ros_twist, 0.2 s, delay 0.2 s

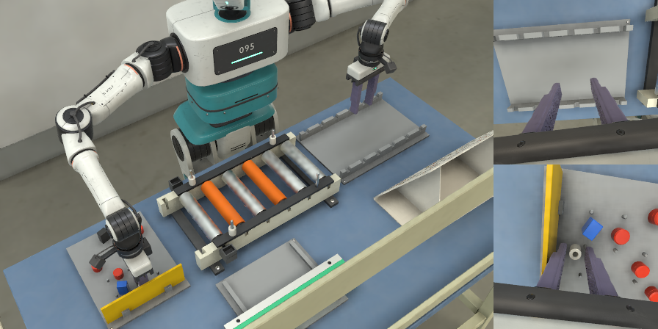R 491 -509 22, 0 0 -100, -100 -8 0, 33. L 331 296 159, 0 0 -100, 16 -99 0, 52. Base. Camera 1257 -589 1248, -60 31 -74, 48 88 -2

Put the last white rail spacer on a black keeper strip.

right_twist: {linear: {x: 0.000, y: 0.000, z: 0.000}, angular: {x: 0.00, y: 0.00, z: 0.00}}
right_gripper: {position: 0.010}
left_twist: {linear: {x: 0.000, y: 0.000, z: 0.000}, angular: {x: 0.00, y: 0.00, z: 0.00}}
left_gripper: {position: 0.051}
cmd_vel: {linear: {x: 0.000, y: 0.000}, angular: {z: 0.00}}
